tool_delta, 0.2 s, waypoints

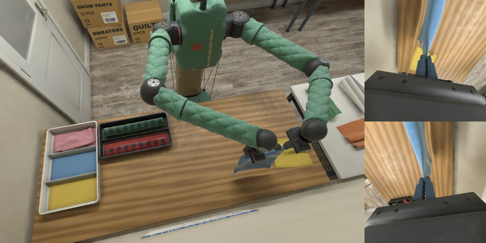R 324 898 246, 0 100 -1, 21 -1 -98, 4. L 529 899 291, 0 100 0, -21 0 98, 4. Base. Camera 1272, 1 90 43, 100 -1 0

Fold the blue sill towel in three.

R499502485500500499501 L501499485500500499501
